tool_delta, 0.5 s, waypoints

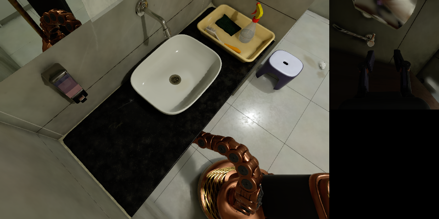R 11 1102 444, -62 20 76, 50 85 18, 45. Camera 1657, 0 93 37, 100 0 0

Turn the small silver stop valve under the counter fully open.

R495462630525494557494
